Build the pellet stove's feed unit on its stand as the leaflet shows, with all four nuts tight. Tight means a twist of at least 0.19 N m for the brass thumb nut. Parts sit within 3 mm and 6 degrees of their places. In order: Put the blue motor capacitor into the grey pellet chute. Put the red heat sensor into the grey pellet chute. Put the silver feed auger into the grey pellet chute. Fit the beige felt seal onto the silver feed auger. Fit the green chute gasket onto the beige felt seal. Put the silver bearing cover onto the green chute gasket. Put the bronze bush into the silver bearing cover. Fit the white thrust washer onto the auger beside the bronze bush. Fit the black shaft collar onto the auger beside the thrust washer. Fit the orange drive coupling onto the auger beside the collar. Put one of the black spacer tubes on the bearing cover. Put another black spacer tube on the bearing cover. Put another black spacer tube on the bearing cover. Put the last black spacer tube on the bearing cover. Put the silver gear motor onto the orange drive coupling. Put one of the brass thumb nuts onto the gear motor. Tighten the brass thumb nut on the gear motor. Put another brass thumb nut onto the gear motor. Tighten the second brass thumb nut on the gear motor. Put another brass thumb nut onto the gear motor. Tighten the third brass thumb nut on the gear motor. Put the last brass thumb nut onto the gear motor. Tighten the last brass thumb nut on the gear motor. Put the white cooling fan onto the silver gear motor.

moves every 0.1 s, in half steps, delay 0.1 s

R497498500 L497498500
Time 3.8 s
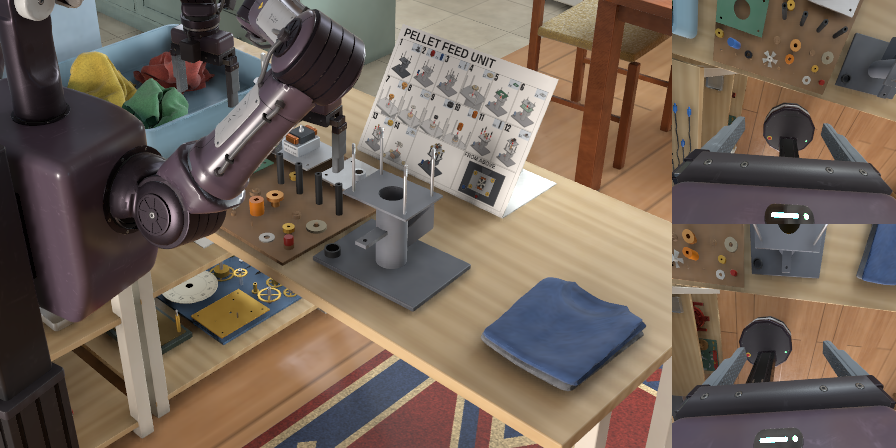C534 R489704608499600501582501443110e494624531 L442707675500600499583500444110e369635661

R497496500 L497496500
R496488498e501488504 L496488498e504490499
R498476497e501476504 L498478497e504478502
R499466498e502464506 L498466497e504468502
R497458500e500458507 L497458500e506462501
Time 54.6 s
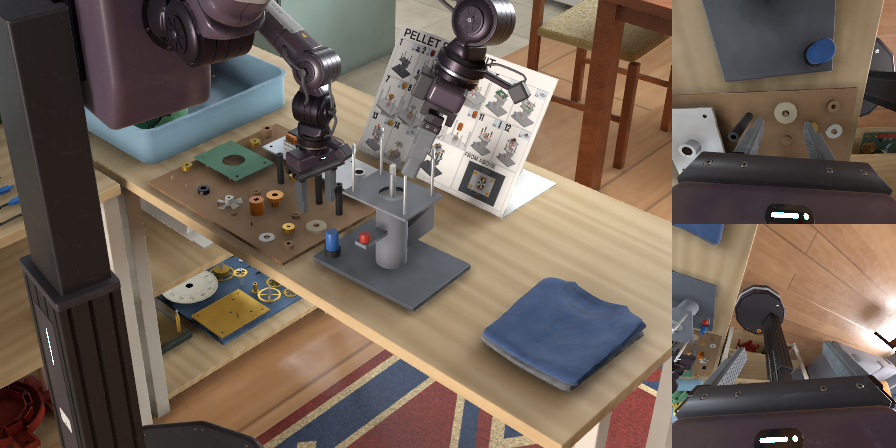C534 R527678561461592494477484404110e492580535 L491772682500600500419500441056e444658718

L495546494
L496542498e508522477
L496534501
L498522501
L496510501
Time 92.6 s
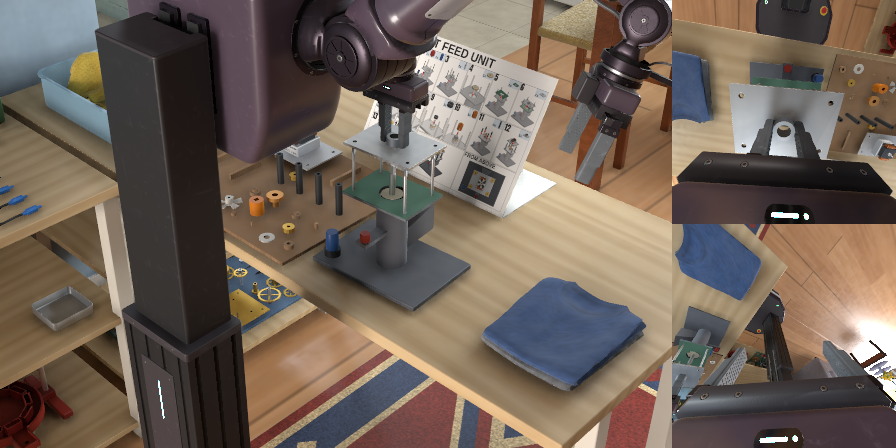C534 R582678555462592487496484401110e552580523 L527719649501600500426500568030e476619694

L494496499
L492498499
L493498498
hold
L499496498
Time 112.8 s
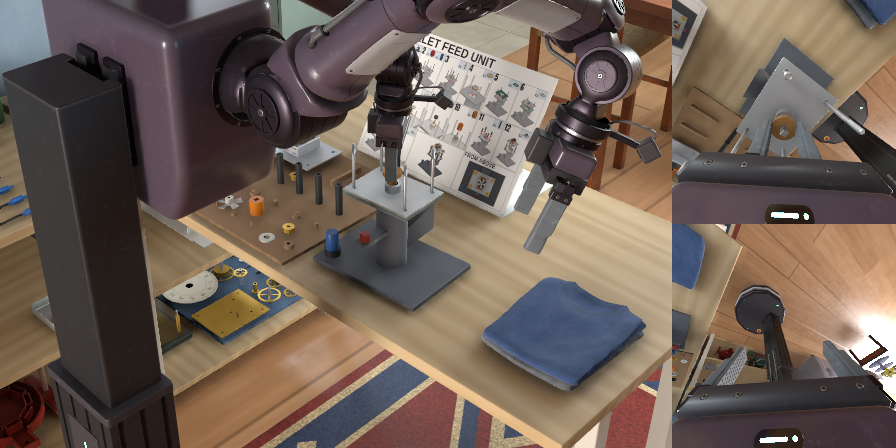C534 R558678515462592489491484402110e527580485 L526736650499600500479500402033e460632660

L502504496
L502504499
L498502504
L494500505
L491502504
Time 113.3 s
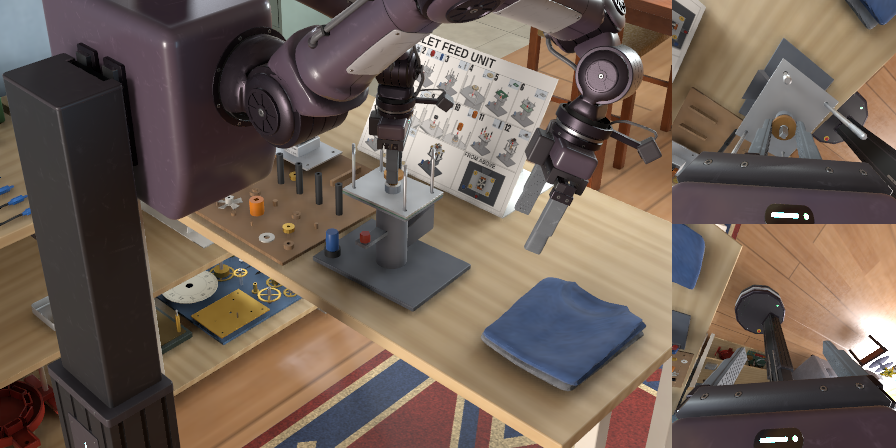C534 R559678515462592489491484402110e527580485 L527737650499600500479500402033e461633659

L490504503
L490504503
L492504499
L492504496
L493502498
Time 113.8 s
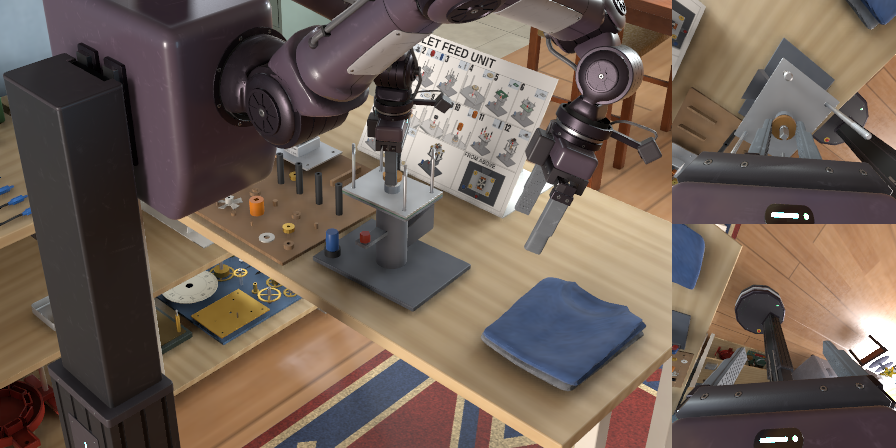C534 R559678515462592489491484402110e527580485 L526738650500600500479500402033e460633660

L494500499
hold
hold
L496502501
L496504501
L494506499
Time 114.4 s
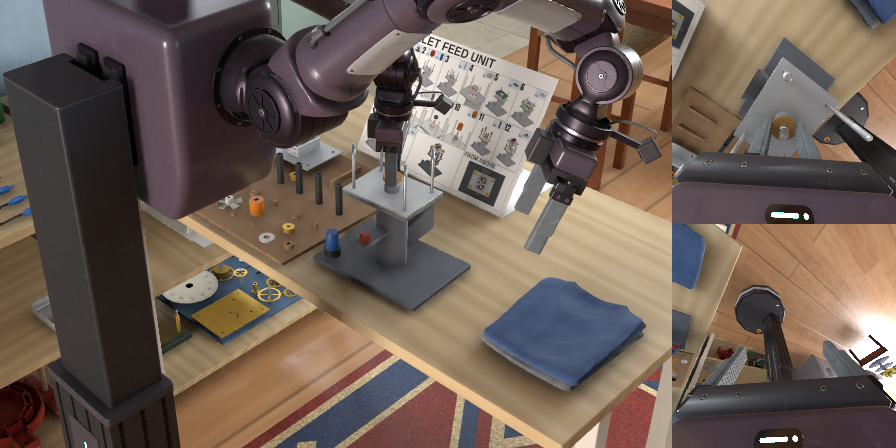C534 R559678515462592489491484402110e527580485 L526738650499600500479500402033e461634659

L494508499
L494506499
hold
hold
L494500499500500500517
hold
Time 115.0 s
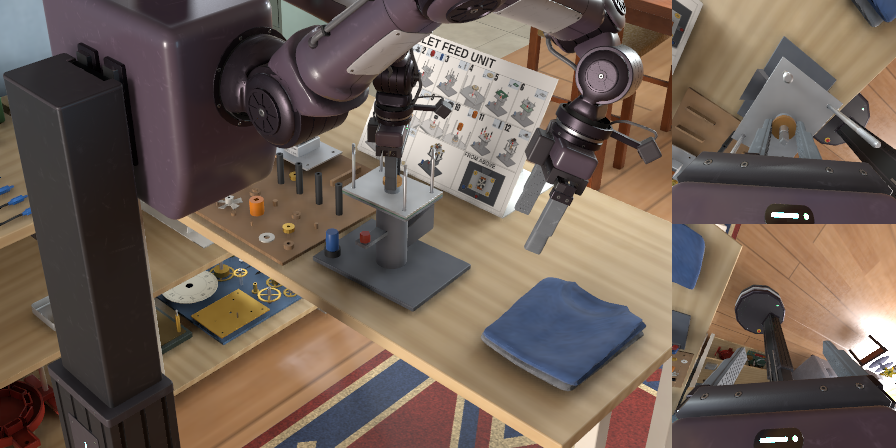C534 R559678515462592489491484402110e527580485 L526740650500600500479500402033e461635659

hold
hold
hold
hold
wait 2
L497470500
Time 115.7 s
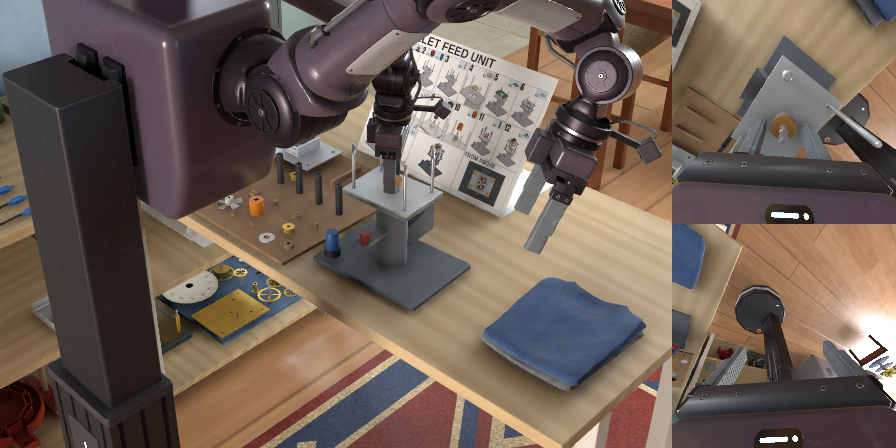C534 R559678515462592489491484402110e527580485 L526740650499600500479500402050e461635659

L496444501
L488436504500504500500
L475444503500508500500
L443460510500514500500
L409480518498520501496e432470543
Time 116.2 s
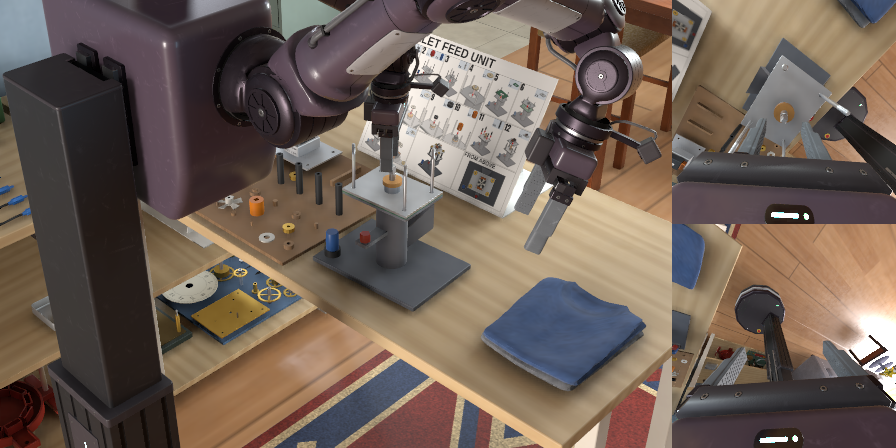C534 R559678515462592489491484402110e527580485 L523727650500600500474500403050e453626665

L393498524498524501500
L390510526500524500500
L391522528500524500506
L394530528500524500500
L401540531500524500500
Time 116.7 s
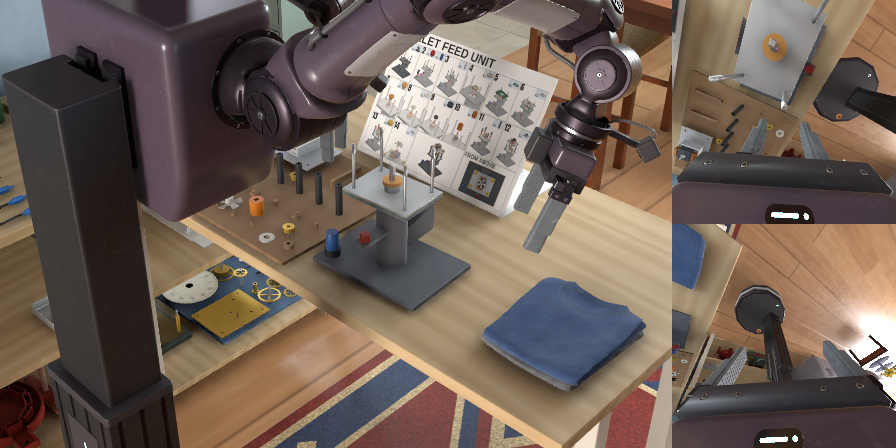C534 R558677515462592489491484402110e527580485 L494729657500600500453500412046e429624676

L407550532500524500500
L414562531501524502500e431544514
L422574533501524502500e439554508
Re504504505 L436586535500524500500e458556501
L456594535500524500500e479556498
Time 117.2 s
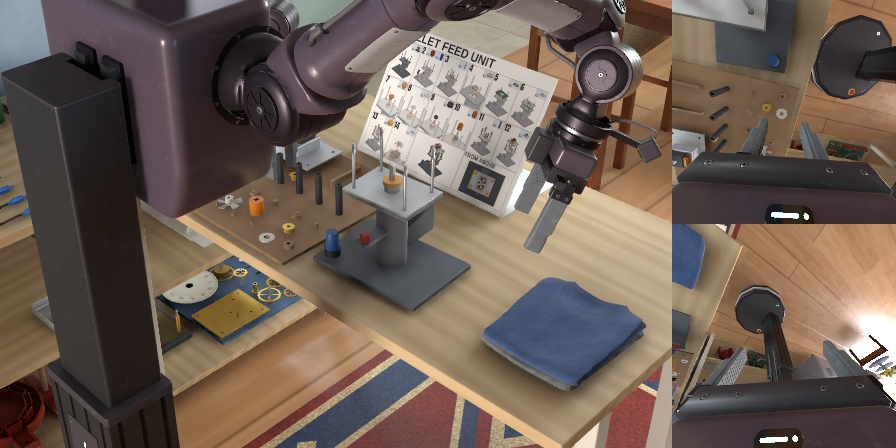C534 R558678515462592489491484402110e527581485 L471746666499600501434500425046e411635679

L471596529500524500500e504554495
L481596521500522500500e514556492
L490580513500518500500e516550491
L493558508502514499500
L495530504
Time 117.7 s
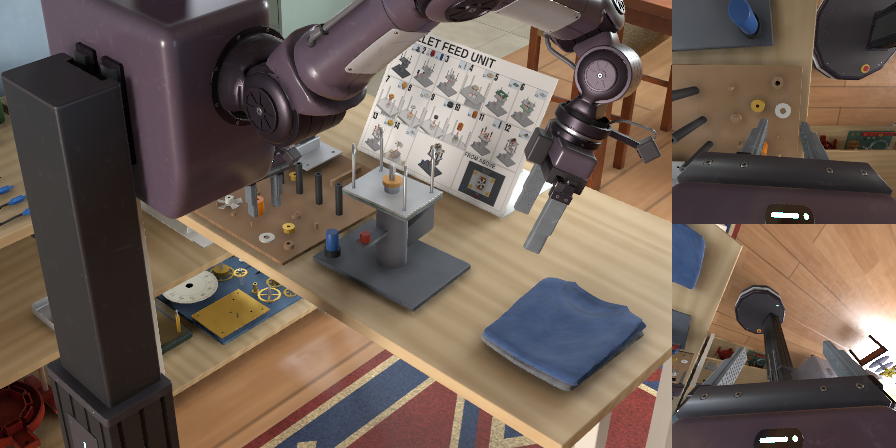C534 R558678515462592489491484402110e528580485 L466771673499600500421499439046e413648677

hold
L497498500
hold
hold
hold
L500500500
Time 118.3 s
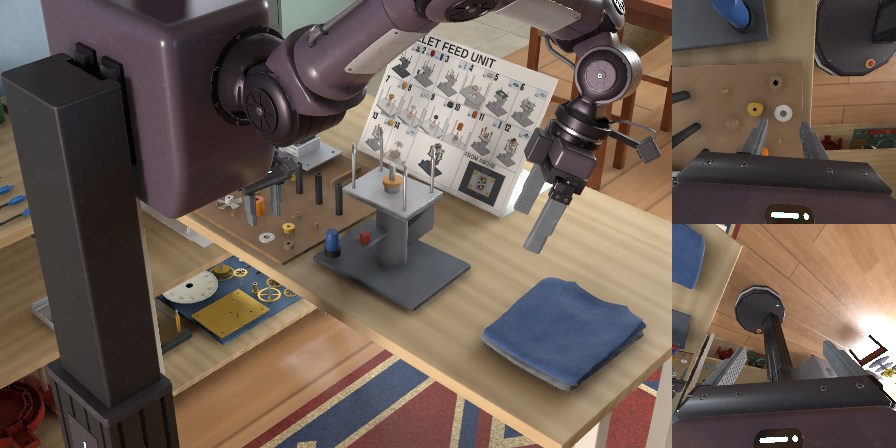C534 R558678515462592489491484402110e528580485 L465773673499600501420500440046e413649677

hold
hold
L499498498
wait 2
L500514497499502498495
L502530496
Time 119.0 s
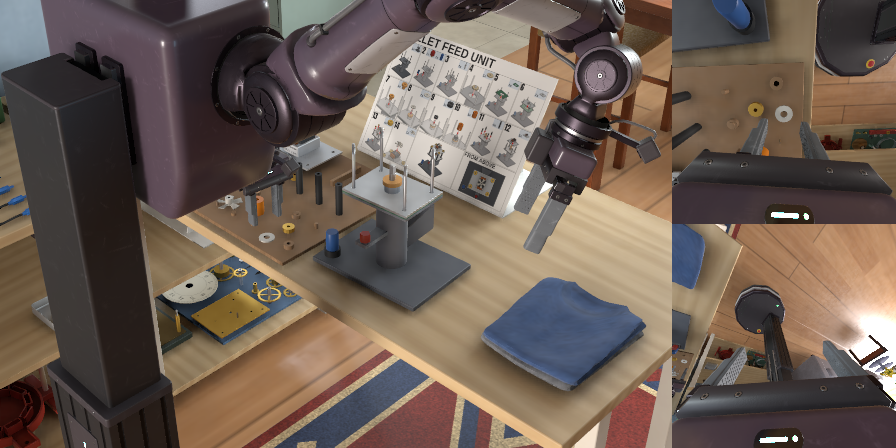C534 R558678515462592489491484402110e528580485 L466774673500600501419500441046e414650676

L500540497500500500500
L502542499500500500505
L499534498
L499522498
L497510500
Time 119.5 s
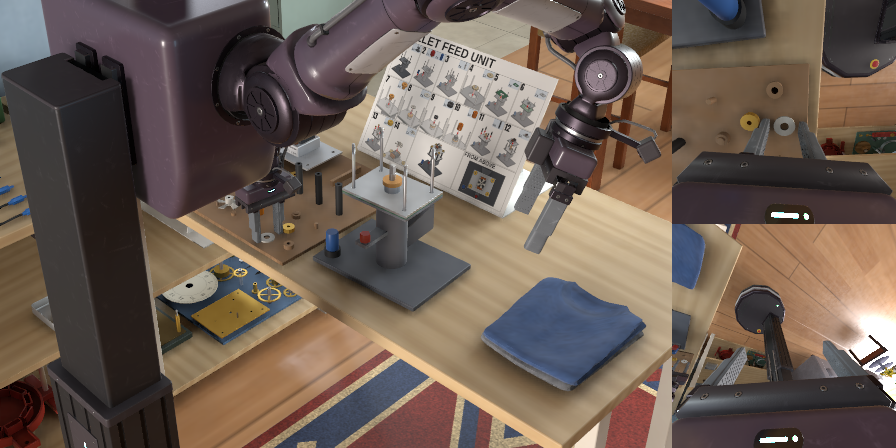C534 R558678515462592489491484402110e528580485 L466784672499600500419500441041e418656674

hold
hold
L497500500500498500477
hold
L497500500500500500500
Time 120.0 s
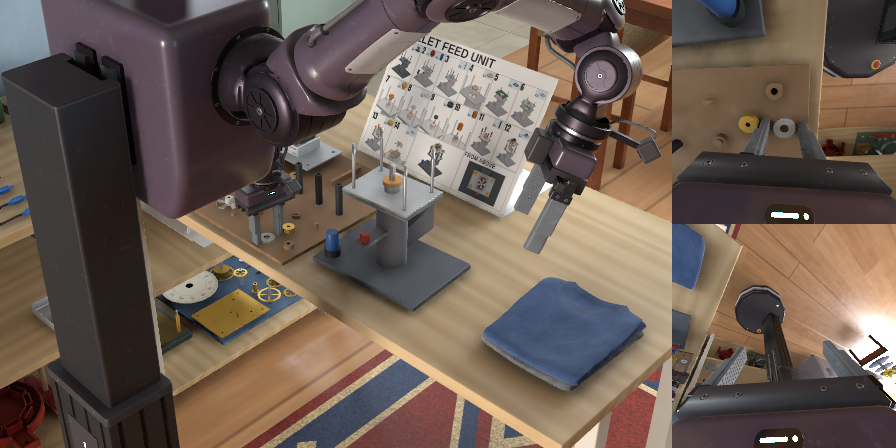C534 R558678515462592489491484402110e528580485 L466784672500600500420500441041e418656674

hold
hold
hold
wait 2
L500478500
L502452499500502500500
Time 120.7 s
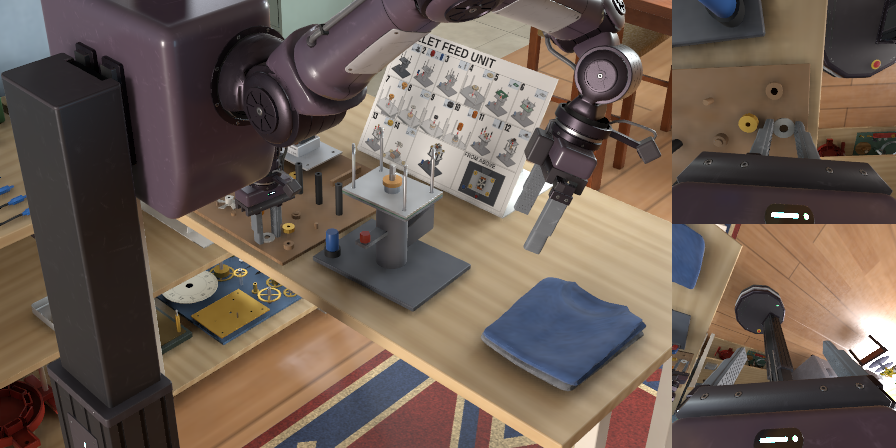C534 R558678515462592489491484402110e528580485 L466784672499600500419500441030e417655674

L514428499500508500500e492456513
L526412498500514500500e502448513
L538404497500516500500
L544402495500516500500
L551404492498516501500
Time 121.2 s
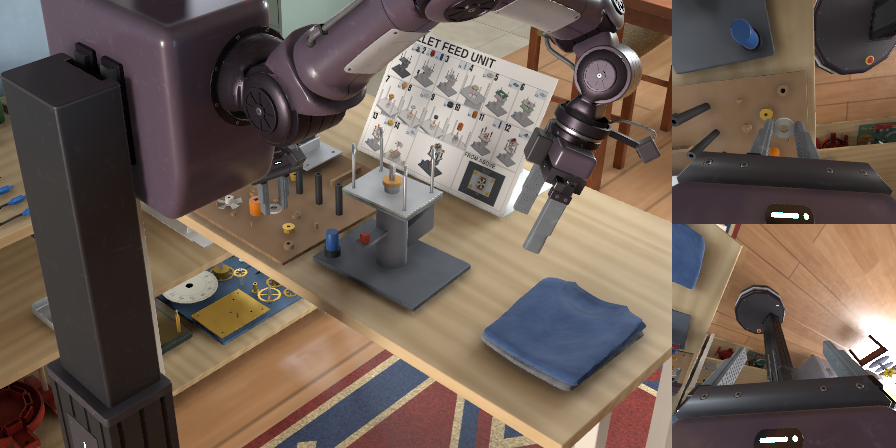C534 R558678515462592489491484402110e528580485 L473762672500600501414500449030e416642678

L554406490498518501500
L556410488500518500500e539456499
L558412487500516500500
L562412486500516500500
L565414487500518500500
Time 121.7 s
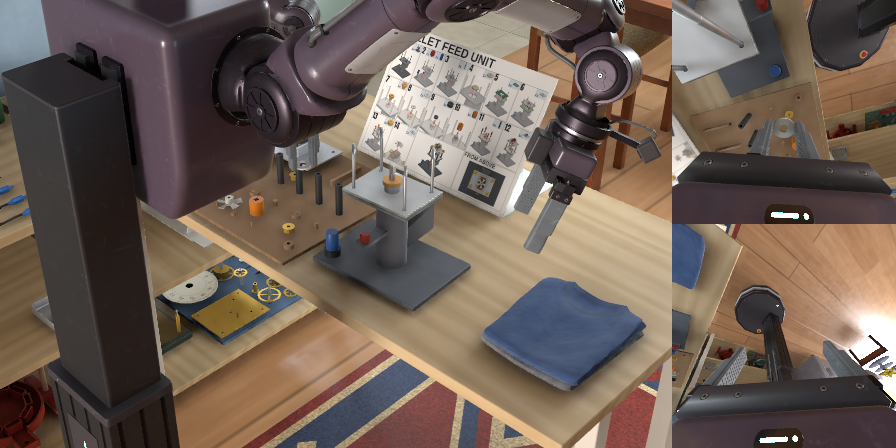C534 R558678515462592489491484402110e527580485 L489737669500600500407500464030e425631677

L569420486500518500500
L573426484500516500500
L578436477500516500500e578458467
L582448469500516500500e584454458
L580474463500516500500e581476455
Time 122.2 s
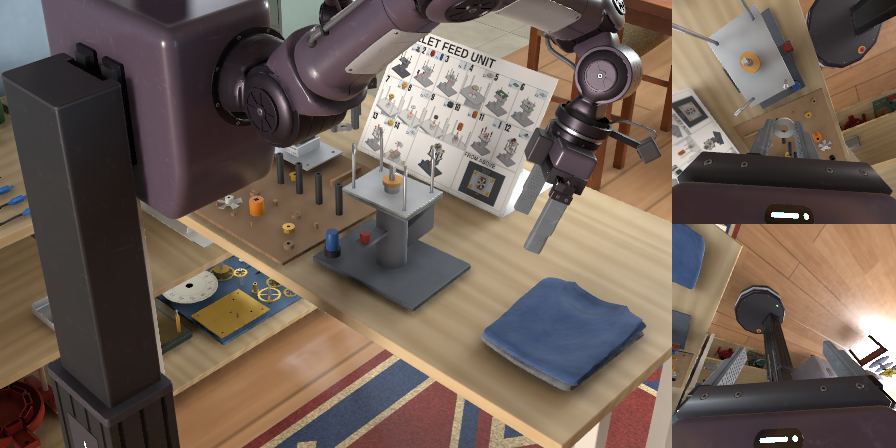C534 R558678515462592489491484402110e527580485 L510717664500600500402500479030e443620670

L569502459500514500500
L550528460502512499500
L535544464500512497500
L519546469499510498500
L510540473500508500500
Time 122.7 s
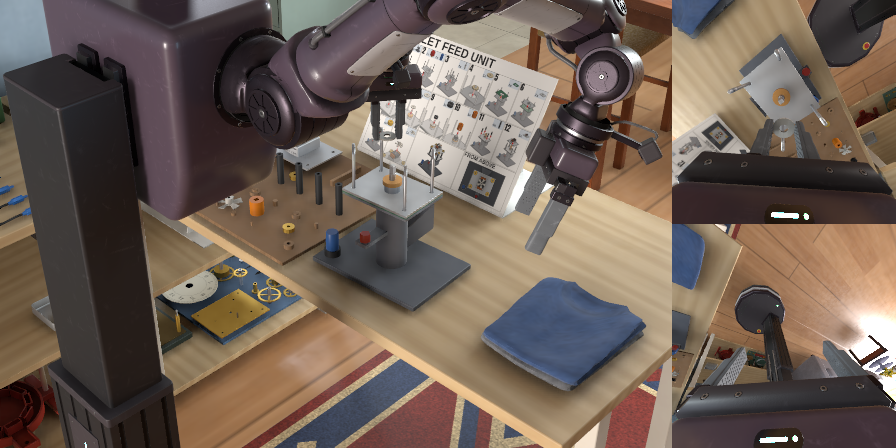C534 R559678515462592489491484402110e527580485 L526722654500600500400500492030e457624661

L505530479
L501520484502504499500
hold
hold
L496498501
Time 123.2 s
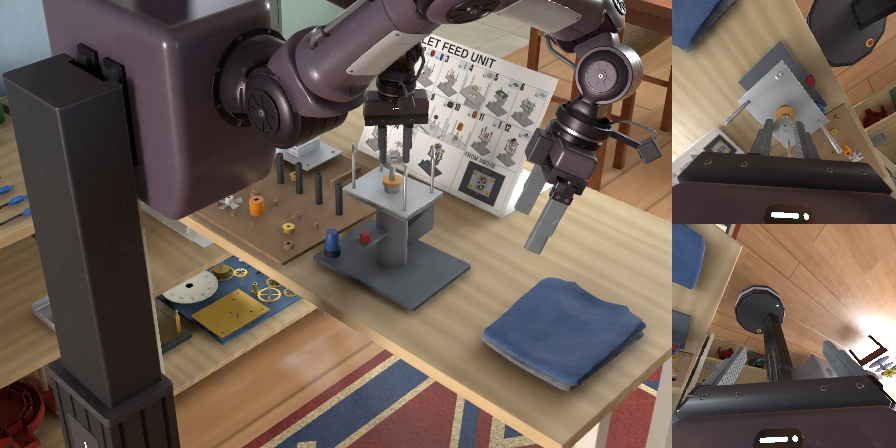C534 R559678515462592489491484402110e527580485 L527728649500600501400500496030e460627660

hold
L497500500
hold
L496500498
L494500499497500500500
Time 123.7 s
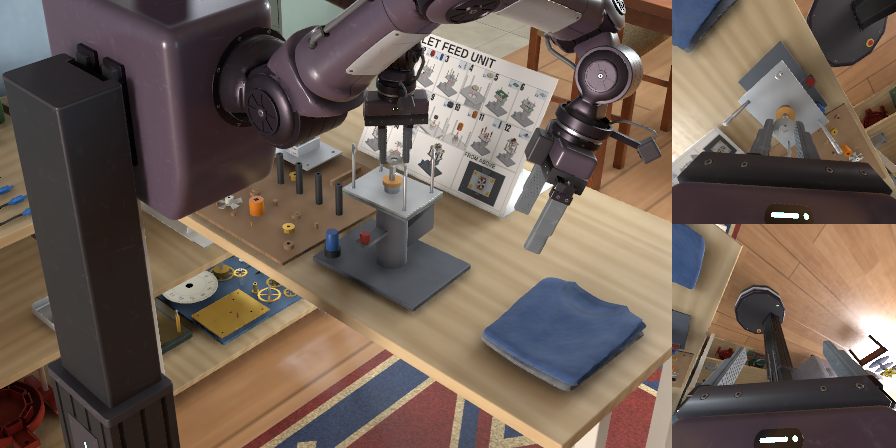C534 R559678515462592489491484402110e527580485 L527728649500600501400500496030e460627660

L494502499
L496506501
L496508501
L496510501
L496510498
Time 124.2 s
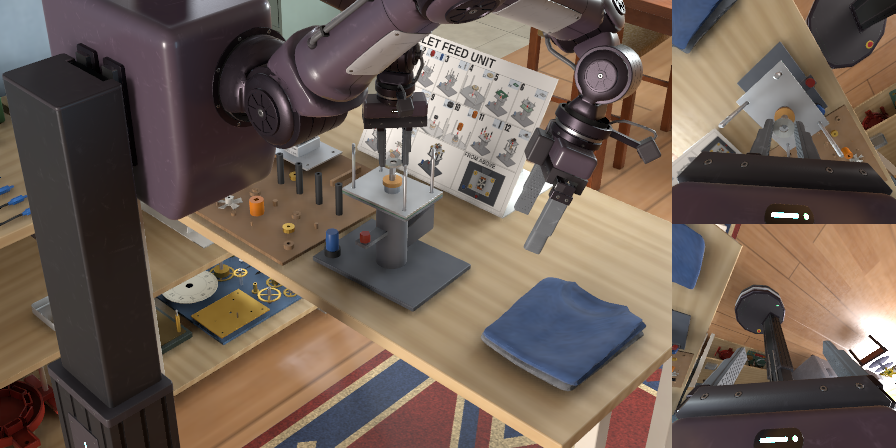C534 R558678515462592489491484402110e527580485 L527730649500600500400500496030e460629660

L496508498
L496508501
L496508501
L497508500
L497508500
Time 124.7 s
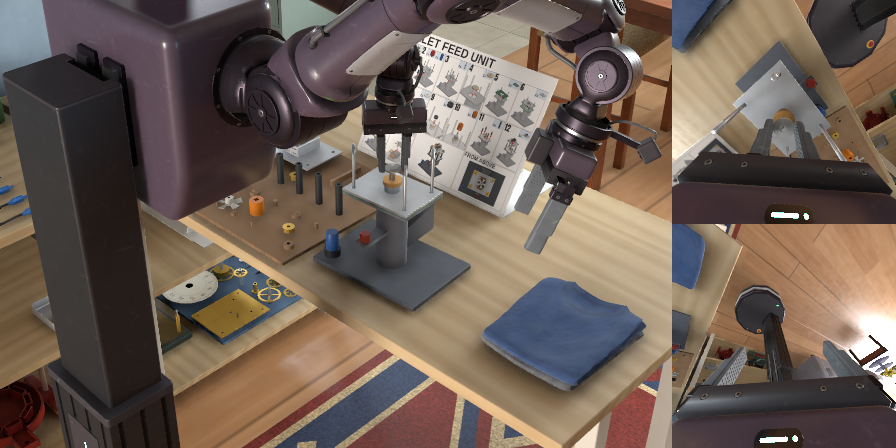C534 R558678515462592489491484402110e527580485 L527733649500600500400500496030e460630660

L497508500
L497510500
L496510501
L496510501
L497508500
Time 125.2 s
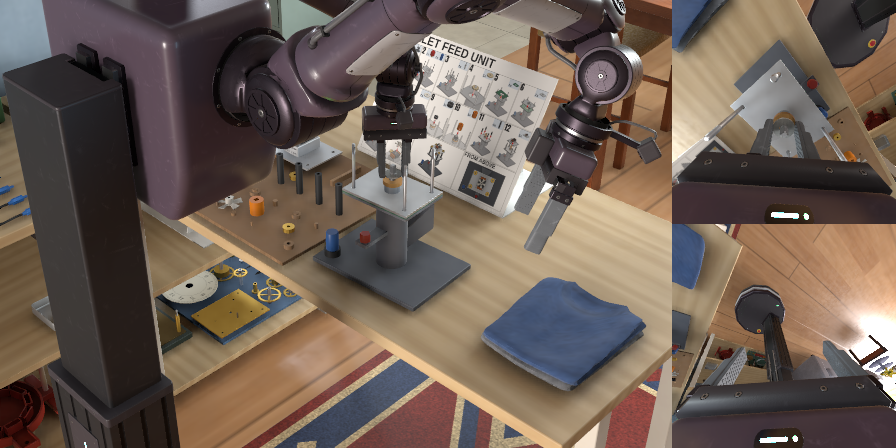C534 R559678515462592489491484402110e527580485 L527736649500600500400500496030e460632659

L497508500
L496506501
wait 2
L497498500
hold
L497498500500500500516
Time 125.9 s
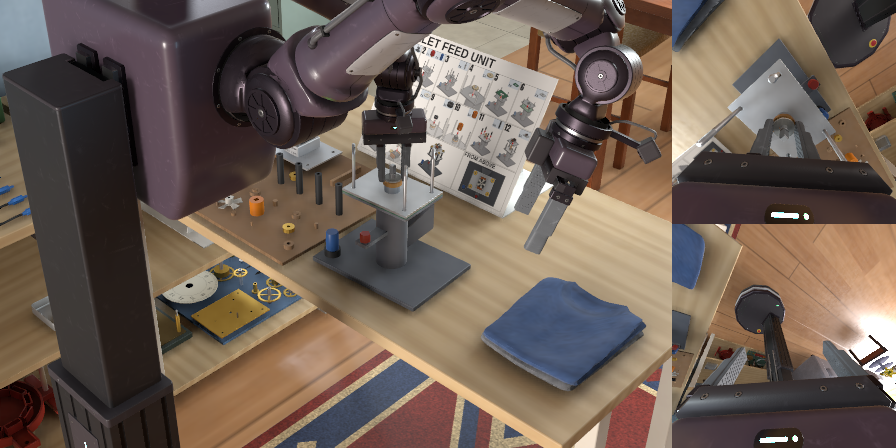C534 R558678515462592489491484402110e527580485 L527738649500600500400500496030e461633659

hold
hold
hold
hold
hold
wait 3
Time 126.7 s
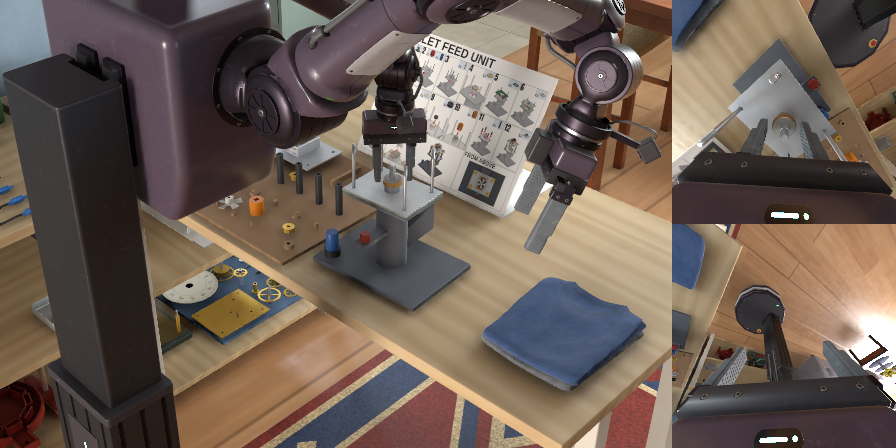C534 R559678515462592489491484402110e527580485 L527738649500600500400500496046e461633659

hold
hold
hold
L494498499
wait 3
L496474501
L497446502502498499500
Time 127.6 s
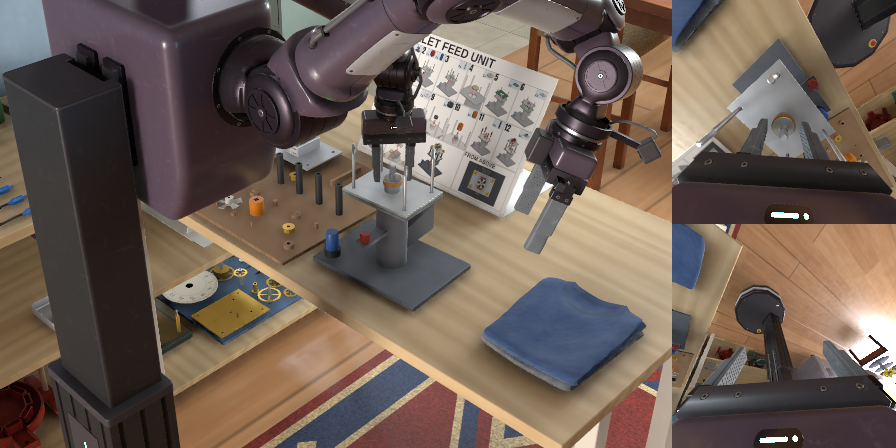C534 R559678515462592489491484402110e527580485 L526736649500600500400500496046e460632660

L497434502502486499500
L492436503500474500494
L486438508498466501500
L480442513498464501500e480470513
L468454521500464500504e472464516
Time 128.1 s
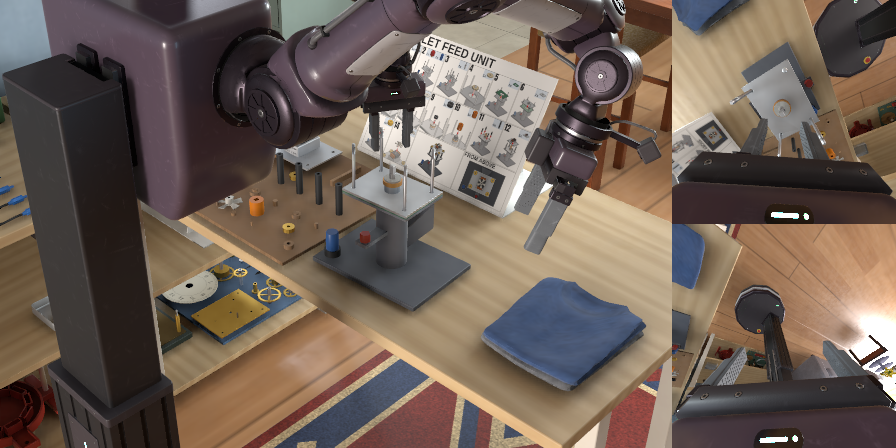C534 R558678515462592489491484402110e527580485 L524719651500600500404500472044e455623663

L457464526500462500500
L451478531500462500500
L448490534500464500500e458482521
L446502535500464500500e461488519
L446508535500464500500e458502521
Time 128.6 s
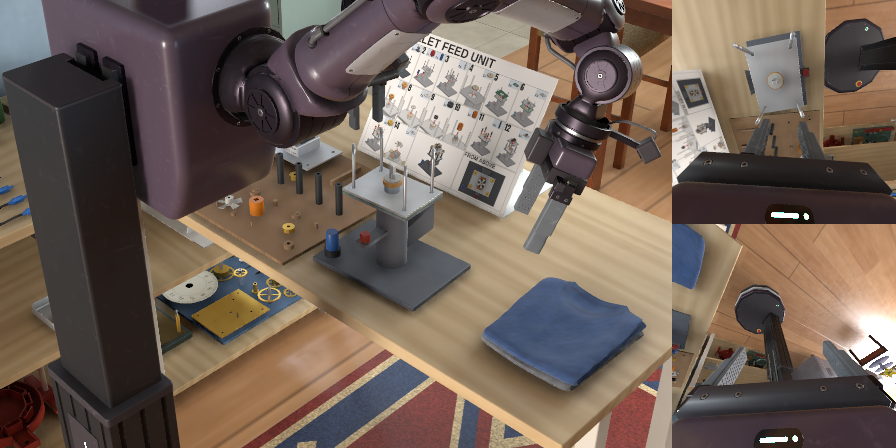C534 R558678515462592489491484402110e527580485 L512714660500600501420501440040e442618670

L445514533498464501500
L448516534498464501500
L448518534500462500500
L448518534500462500500
L447520532500464500500
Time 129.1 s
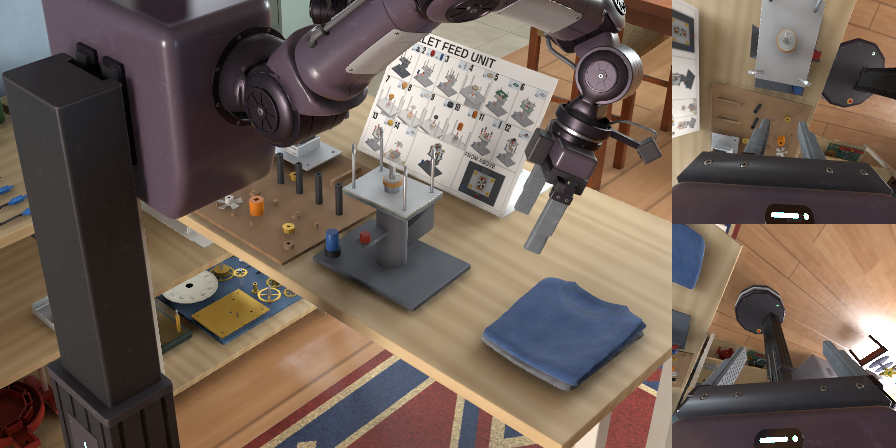C534 R558678515462592489491484402110e527580485 L498718669500600500446500416040e429622676

L449520532500464500500
L449520532500464500500
L449522532500464500500
L448522531500464500500e464510505
L449522532500462500500e465508503
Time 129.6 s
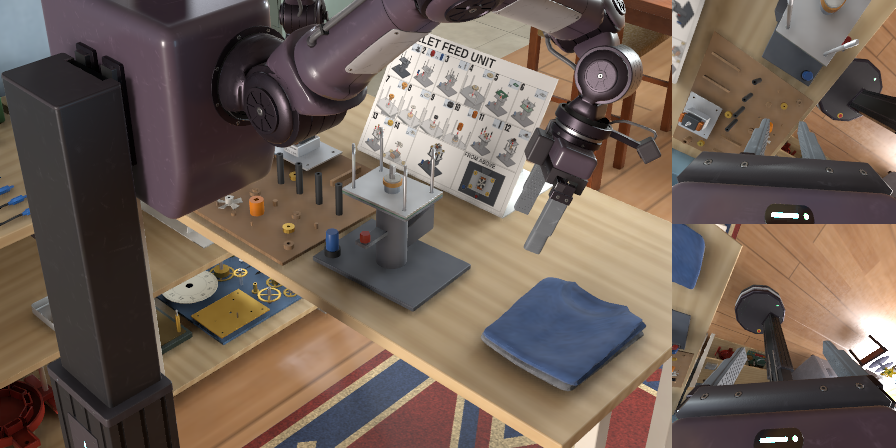C534 R558678515462592489491484402110e528580485 L485725678500600500478500402040e416626678

L451522531500462500500
L451524531500464500500
L451524531500464500500
L452524533500464500500
L451524531500464500500
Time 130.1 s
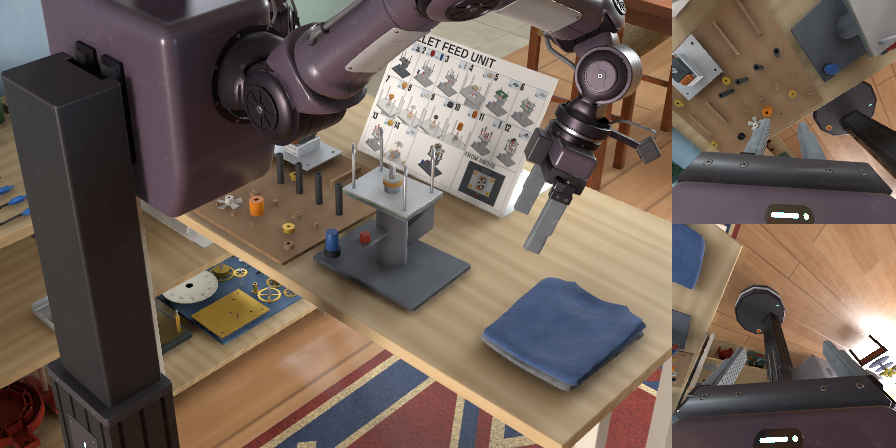C534 R558678515462592489491484402110e528580485 L472731687500600499513499401040e405630678

L451524531500464500500
L453524530500462500500
L453524530500462500500
L453526530500464500500
L454528532500464500500
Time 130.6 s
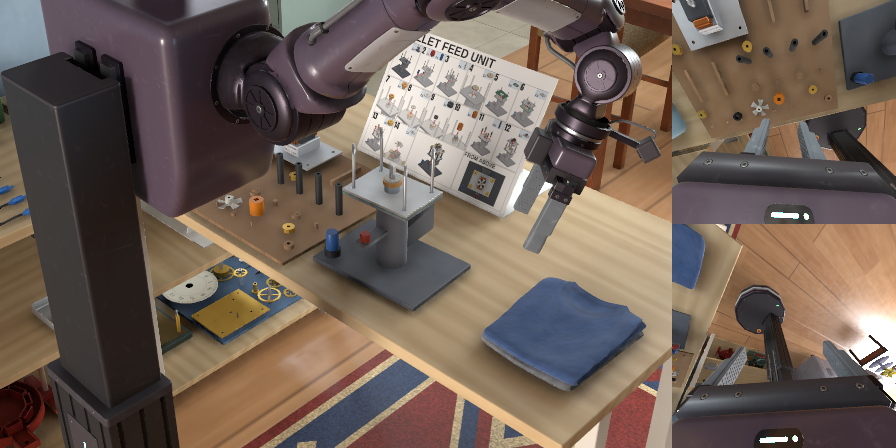C534 R558678515462592489491484402110e528580485 L459739696500600499547499412040e396634677

L455530530501464502500
L457530529501464502500
L459530528502464499500
L457532529502462499500
L459534528500462500500
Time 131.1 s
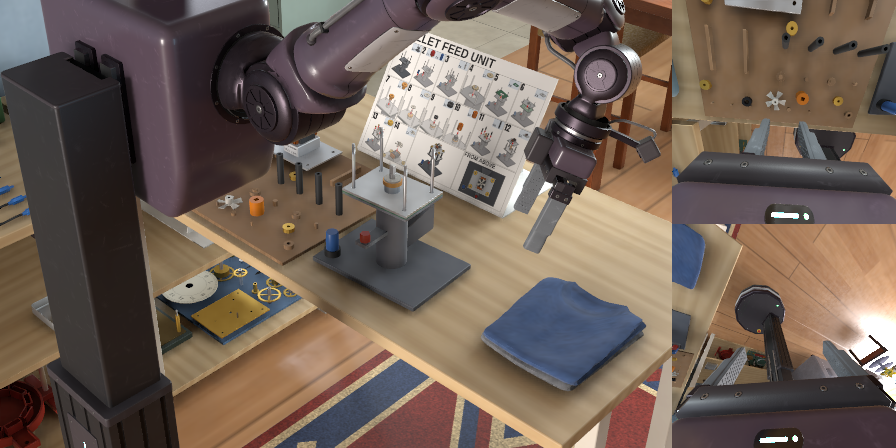C534 R558678515462592489491484402110e528580485 L447748705500600500575500434040e391637676

L460536527500464500500
L460538527500464500500
L460540527500464500500
L463542525500464500500
L467544522502464499500
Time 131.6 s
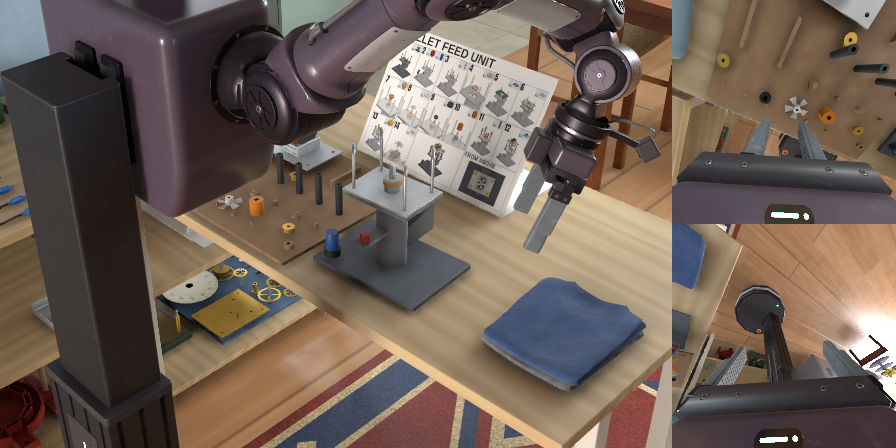C534 R558678516462592489491484402110e528580485 L436759712500600499593500464040e391643675

L468546521502464499500
L470548520500464500500
L477548517500466500500e528528501
L482544513500470500500
L492524509502482499500
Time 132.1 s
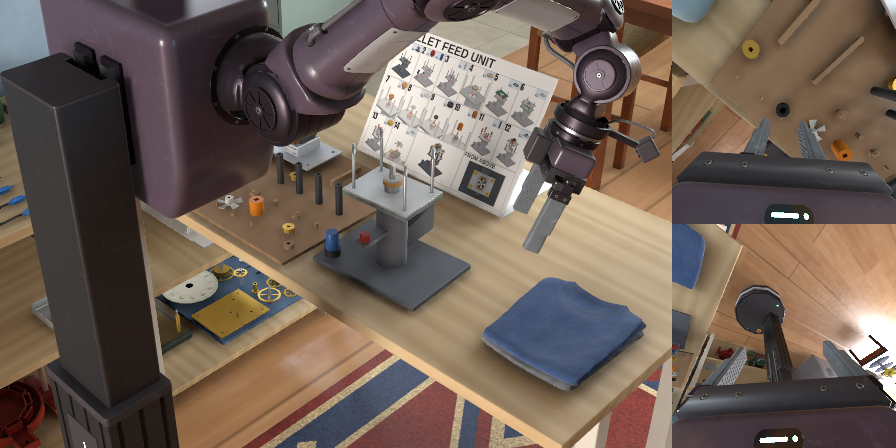C534 R558678516462592489491484402110e528580485 L430772718500600499600500495040e396650675

L496506501
hold
hold
hold
hold
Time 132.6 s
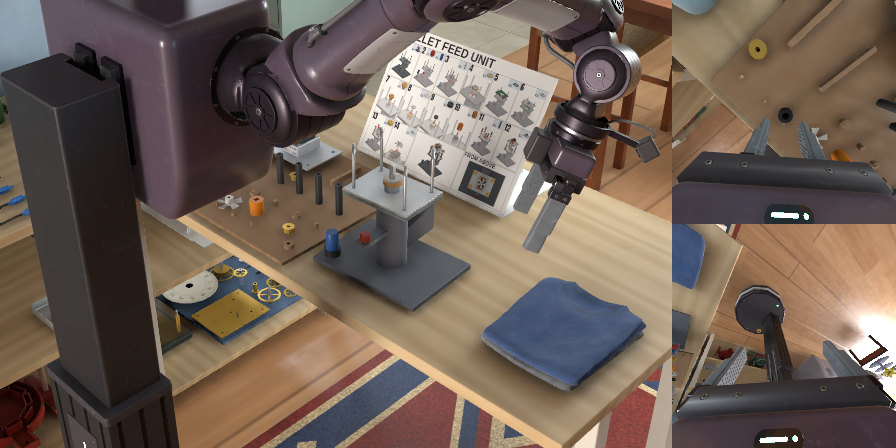C534 R558677515462592489491484402110e527580485 L429773718501600499600499498040e396651675

L502498499
L504498499
L503498498
hold
hold
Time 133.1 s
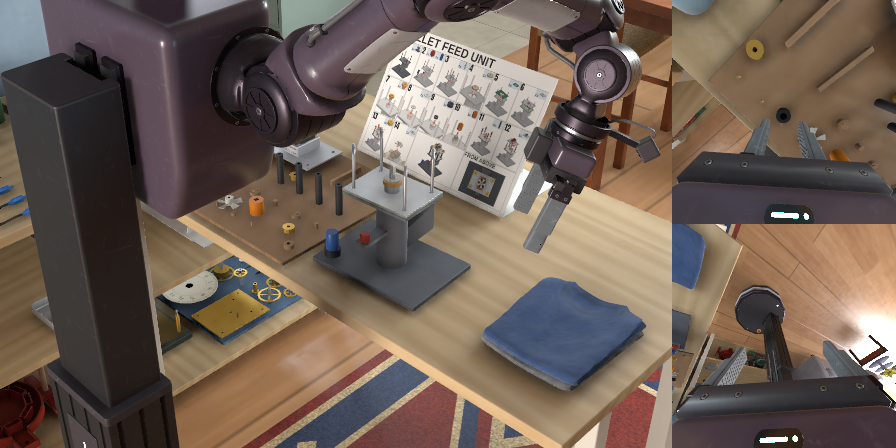C534 R558678516462592489491484402110e528580485 L430773718501600499600499498040e396651675

L497516500
L497532500
L499538498
L499536498
L499530498
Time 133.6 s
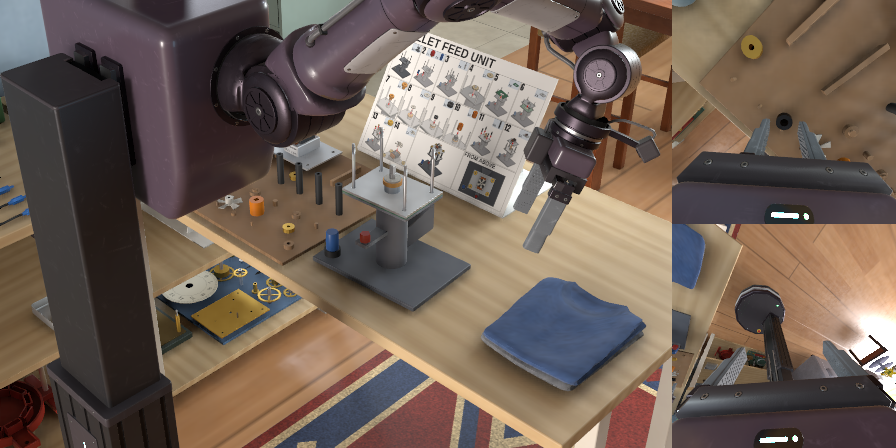C534 R558678516462592489491484402110e528580485 L430781718501600499600499498040e401657674

L499520498501500502500
L500508497
hold
L499498498
L497498500500500500472
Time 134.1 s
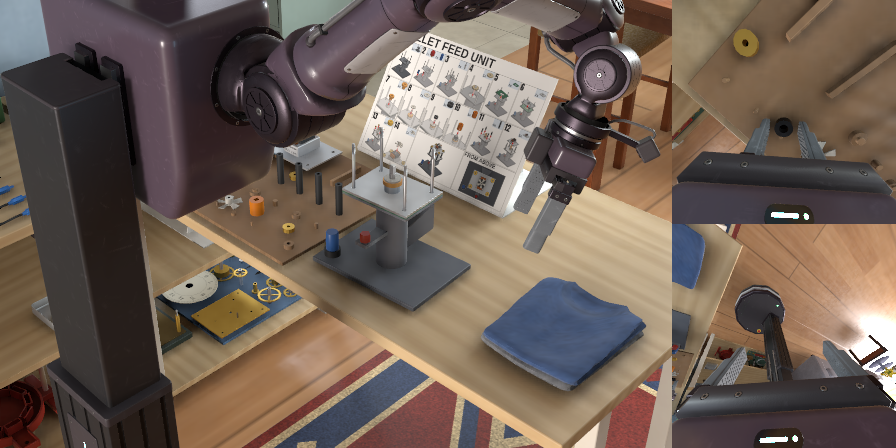C534 R558678515462592489491484402110e527580485 L430784718500600499600500498040e403659673

hold
hold
hold
hold
hold
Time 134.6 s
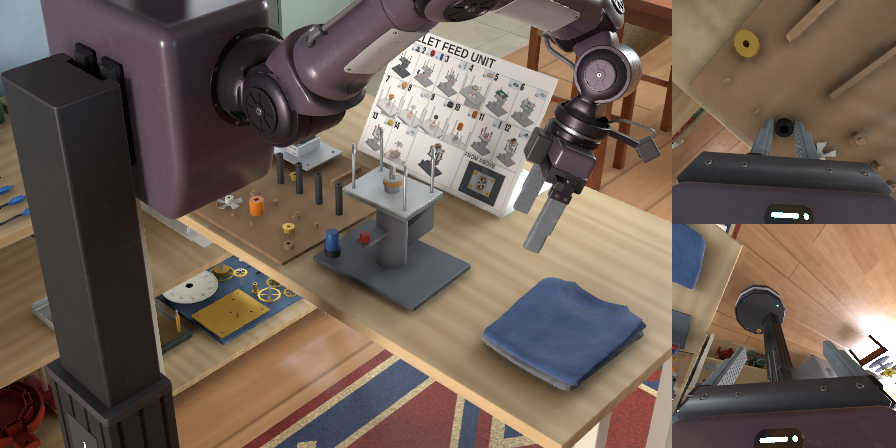C534 R558678516462592489491484402110e527580485 L430784718500600499600500498025e403659673

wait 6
L498498497
hold
hold
L498476497
L502454493500502500500
L522442486500510500500
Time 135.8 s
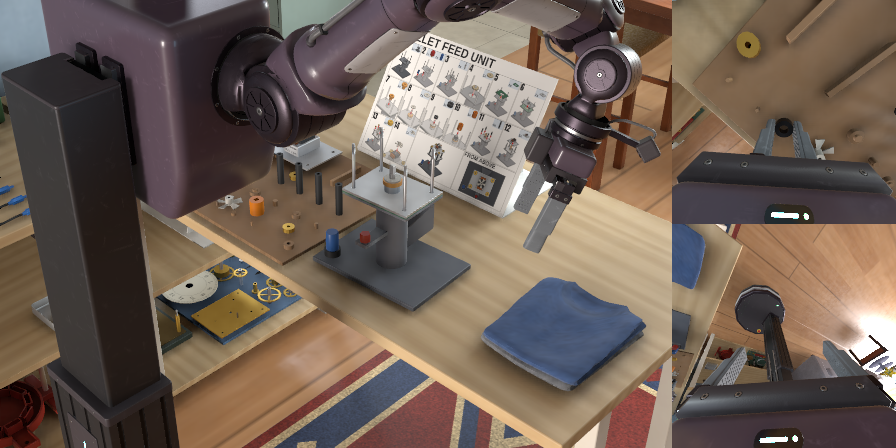C534 R558678516462592489491484402110e527580485 L430779718500600499600500497025e400655674

L547438480500518500500e498460511
L571440472500522500500e517464513
L584444465500524500500
L588446457500526500500
L587448456500524500500
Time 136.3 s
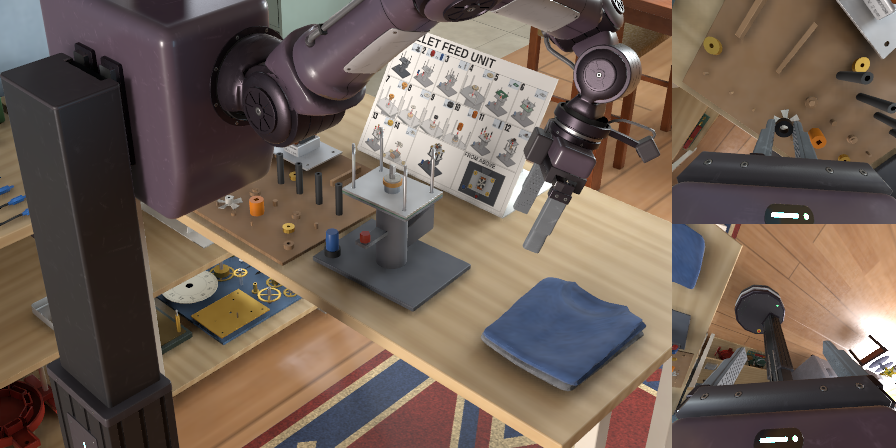C534 R558678516462592489491484402110e528580485 L449764710500600500597500477025e401646677

L584450455498524501500
L584450453498526501500
L585450450500526500500e554482505
L584450448500524500500e554480502
L581450445499524498500e556482501
